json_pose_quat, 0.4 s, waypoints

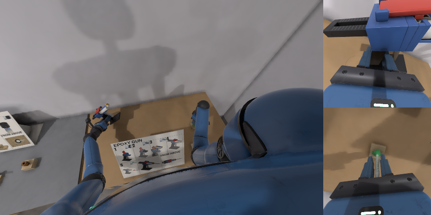R 391 -445 68, 0 0 -100, -24 97 0, 22. L 684 193 100, 81 -44 -40, -27 -87 41, 34. Base. Camera 97 -28 903, 52 -22 -82, -39 -92 0
{"right": {"position": [0.391, -0.445, 0.068], "rotation": [0.002, 0.122, -0.993, 0.000], "gripper": 0.022}, "left": {"position": [0.684, 0.193, 0.100], "rotation": [0.255, 0.836, -0.014, 0.486], "gripper": 0.034}, "base": [0.000, 0.000, 0.000]}

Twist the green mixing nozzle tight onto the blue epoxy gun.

{"right": {"position": [0.391, -0.444, 0.068], "rotation": [0.003, 0.122, -0.993, -0.001], "gripper": 0.025}, "left": {"position": [0.683, 0.193, 0.102], "rotation": [0.255, 0.835, -0.013, 0.487], "gripper": 0.001}}
